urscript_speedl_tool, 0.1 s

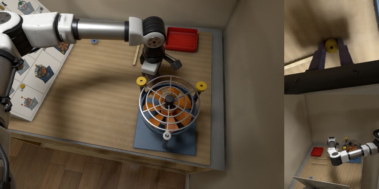R 9 582 367, 1 100 0, -36 0 -93, 26. Base. Camera 605, -6 90 44, 100 6 0

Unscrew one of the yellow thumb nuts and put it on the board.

speedl(in_tool([0.000, 0.000, 0.000, 0.00, 0.00, 0.00]), a=5)
rq_move(153)
set_base([0.000, 0.000, 0.00])
